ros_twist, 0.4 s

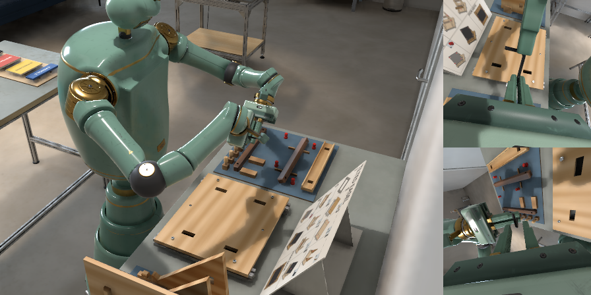R 452 -2 246, 3 71 -70, -7 -70 -71, 24. L 453 49 201, -8 -70 -71, -99 10 0, 5. Base. Camera 753 -1193 1037, -25 79 -56, 95 32 2

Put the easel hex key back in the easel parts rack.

right_twist: {linear: {x: -0.001, y: -0.026, z: 0.026}, angular: {x: 0.00, y: 0.00, z: 0.00}}
right_gripper: {position: 0.024}
left_twist: {linear: {x: 0.000, y: 0.000, z: 0.000}, angular: {x: 0.00, y: 0.00, z: 0.00}}
left_gripper: {position: 0.005}
cmd_vel: {linear: {x: 0.000, y: 0.000}, angular: {z: 0.000}}
